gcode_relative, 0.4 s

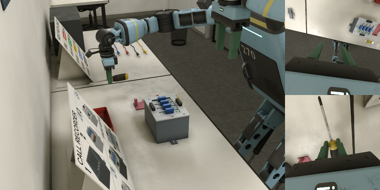R 634 -376 66, 0 0 -100, -1 -100 0, 26. L 396 271 411, 0 0 -100, 1 -100 0, 60. Base. Camera 794 965 702, -20 -85 -48, -97 25 -4

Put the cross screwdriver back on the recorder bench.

T1 G91 G1 X0.8 Y0.4 Z-6.4 A0.0 B0.0 C0.0 S0.8
